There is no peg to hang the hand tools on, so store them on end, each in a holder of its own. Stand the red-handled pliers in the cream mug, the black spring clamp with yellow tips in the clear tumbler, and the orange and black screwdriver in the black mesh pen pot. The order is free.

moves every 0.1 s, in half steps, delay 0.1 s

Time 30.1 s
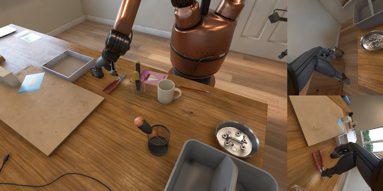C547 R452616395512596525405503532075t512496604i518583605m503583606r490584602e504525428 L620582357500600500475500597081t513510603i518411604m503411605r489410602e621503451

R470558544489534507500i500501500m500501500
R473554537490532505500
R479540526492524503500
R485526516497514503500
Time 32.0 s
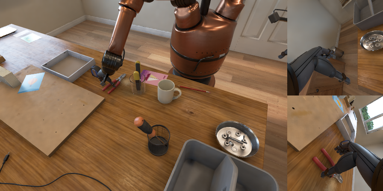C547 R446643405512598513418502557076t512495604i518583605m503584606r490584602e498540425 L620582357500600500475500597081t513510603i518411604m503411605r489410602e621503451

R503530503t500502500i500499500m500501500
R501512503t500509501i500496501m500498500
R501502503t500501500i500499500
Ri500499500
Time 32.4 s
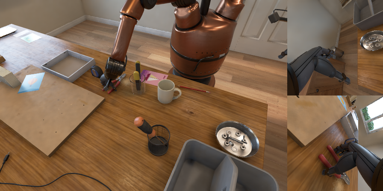C547 R447647406512598513417502556065t512502605i518579606m503581606r490580602e498543424 L620582357500600500475500597081t513510603i518411604m503411605r489410602e621502451

hold
Rt500505500i500495500m500495500r500494500
Rt500512500i500489500m500488500r500488500
Ri500489500m500488500r500488500
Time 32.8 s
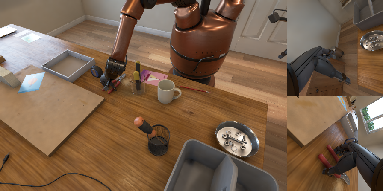C547 R447647406512598513417502556057t512505605i518574606m503575606r490575602e498543424 L620582357500600500475500597081t513510603i518411604m503411605r489410602e621502451

Rt500511500i500489500m500488500r500488500
Rt500504500i500498500m500500499r500496500
Rt501517498i500492499m500497498r500499500
R501500498t502529494i500486498m500494498r500499500
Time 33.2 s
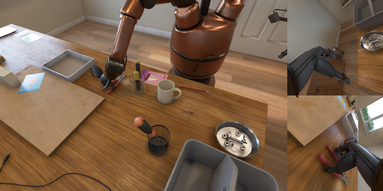C547 R447647406512598513417502556050t512507605i518570606m503570605r490567602e498543424 L620582357500600500475500597081t513510603i518411604m503411605r489410602e621502451

Rt503532493i500483498m500492499r500496500
Rt503533492i499480497m500489499
Rm500489498r500495499
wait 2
R499494504495502502500
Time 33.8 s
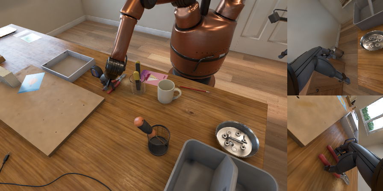C547 R447647406512598513417502556048t512509605i517570605m503569605r489565602e498543424 L620582357500600500475500597081t513510603i518411604m503411605r489410602e621502451

R498484506490504505500
R498472510483506511500e516456502
R496462516477508517500e525444503
R501458520473508522500e531438503
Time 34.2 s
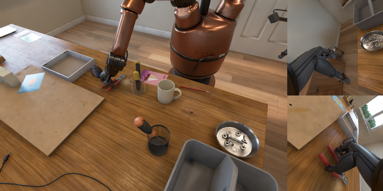C547 R446643407506600503419503559048t513509605i517570605m503569605r489565602e499538425 L620582357500600500475500597081t513510603i518411604m503411605r489410602e621502451

R505458521472510524500
R507460522472510524500
R506466524473510522500
R507472522475510521500t500532492m501489498
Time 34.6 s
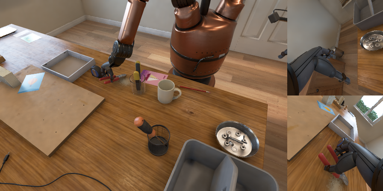C547 R446634411486597480423502564048t513510605i517570605m503569605r489565602e510524423 L620582357500600500475500597081t513510603i518411604m503411605r489410602e621502451

R507476520480508518500
R508478518483508517500e570510462
R507478520484508515500e546504479
R509480523484508515500e505482508
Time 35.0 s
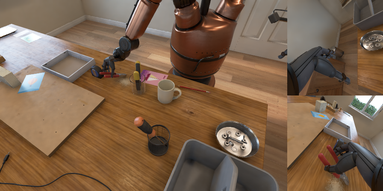C547 R448629415474592469426502567048t513510605i517570605m503569605r489565602e522525417 L620582357500600500475500597081t513510603i518411604m503411605r489410602e621503451

R511480521483508517500e477468528
R514478520480508520500e471468532
R519476524478508524500
R519466522478508524500
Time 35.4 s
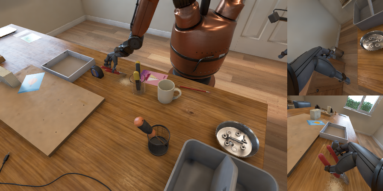C547 R450624420458580458430501572048t512510605i517570605m503569605r489565602e519518423 L620582357500600500475500597081t513510603i518411604m503411605r489410602e621502451

R519454518479506522500
R512432509484504515500
R506410496492502510500
R506396489495500507500
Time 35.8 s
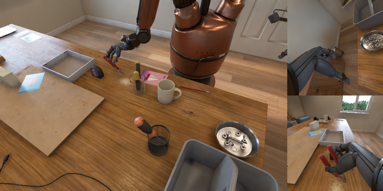C547 R452612421448570451433502574048t511510605i517570605m503570606r489564602e519512427 L620582357500600500475500597081t513510603i518411604m503411605r489410602e621503451

R508390486496500505500
R509390486497500503500
R513390488497498503500
R519390488496498505500
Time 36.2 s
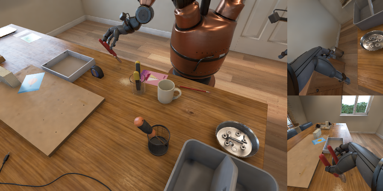C547 R455585418446566448432501573048t510510605i517570605m503570606r489564601e523491453 L620582357500600500475500597081t513510603i518411604m503411605r489410602e621503451

R524392488496498505500
R534412477496498505500t504532492i500480497
R550434465
R566458450496498505500
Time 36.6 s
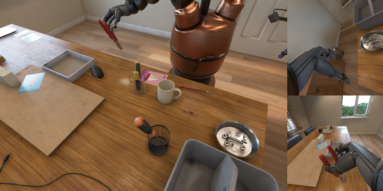C547 R463566413444563446431501573048t511510605i517570605m503570606r489564601e517487474 L620582357500600500475500597081t513510603i518411604m503411605r489410602e621503451

R580478441496498505500
R591492434496498505500
R592500432496498505500t505532492
R589504435
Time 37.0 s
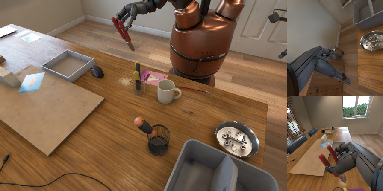C547 R479563401443560444430501572047t511510605i517570605m503570606r489564601e522486467 L620582357500600500475500597081t513510603i518411604m503411605r489410602e621502451

R587504439497500503500
R585508440496498505500
R581516439496498505500
R572536446495498502500
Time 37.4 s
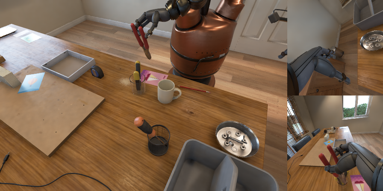C547 R499566385441556442430500571047t512510605i517570605m503570606r489563601e540489448 L620582357500600500475500597081t513510603i518411604m503411605r489410602e621502451

R561562459495498502500
R547580471497498503500
R538588478497498503500
R527574485
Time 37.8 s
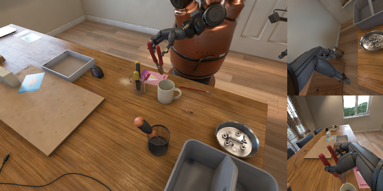C547 R510582378441553440429501570047t512510605i517570605m503570606r489563601e553499432 L620582357500600500475500597081t513510603i518411604m503411605r489410602e621502451

R519550490499498502500
R508526495
hold
hold
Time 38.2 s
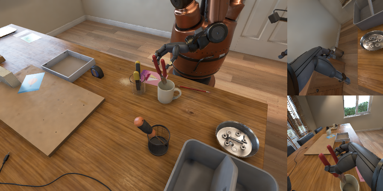C547 R513590376441552439428500570047t512510605i517570605m503570606r489563601e557504427 L620582357500600500475500597081t513510603i518411604m503411605r489410602e621502451

hold
hold
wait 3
R500508504
R502522505
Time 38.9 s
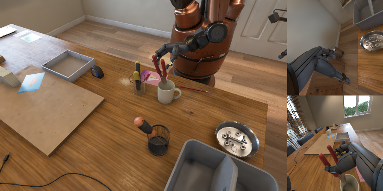C547 R513590376441552439428500570047t512510605i517570605m503570606r489563601e557504427 L620582357500600500475500597081t513510603i518411604m503411605r489410602e621502451

R507542509
R512560513
R513572516
R511574517
